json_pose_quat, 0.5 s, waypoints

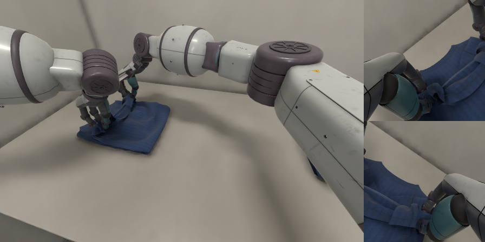R 871 243 885, 0 0 -100, 26 97 0, 0, tips 22 50 152, 30 73 154, 6 69 153. L 671 295 885, 0 0 -100, -39 -92 0, 4, tips 23 -49 151, 30 -73 154, 6 -74 154. Base. Head 0 40. Camera 261 0 1245, 77 0 -64, 0 -100 0
{"right": {"position": [0.871, 0.243, 0.885], "rotation": [0.000, -0.130, -0.992, 0.000], "gripper": 0.000, "thumb": [0.022, 0.050, 0.152], "index": [0.030, 0.073, 0.154], "middle": [0.006, 0.069, 0.153]}, "left": {"position": [0.671, 0.295, 0.885], "rotation": [0.000, -0.980, 0.198, -0.002], "gripper": 0.004, "thumb": [0.023, -0.049, 0.151], "index": [0.030, -0.073, 0.154], "middle": [0.006, -0.074, 0.154]}, "base": [0.000, 0.000, 0.000], "head": [0.001, 0.698]}

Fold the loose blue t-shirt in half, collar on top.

{"right": {"position": [0.872, 0.243, 0.881], "rotation": [-0.001, -0.130, -0.991, -0.003], "gripper": 0.001, "thumb": [0.024, 0.068, 0.144], "index": [0.029, 0.058, 0.149], "middle": [0.006, 0.066, 0.151]}, "left": {"position": [0.672, 0.296, 0.880], "rotation": [0.000, -0.980, 0.198, 0.004], "gripper": 0.000, "thumb": [0.024, -0.066, 0.145], "index": [0.030, -0.059, 0.149], "middle": [0.006, -0.068, 0.151]}, "base": [-0.001, 0.000, 0.000]}
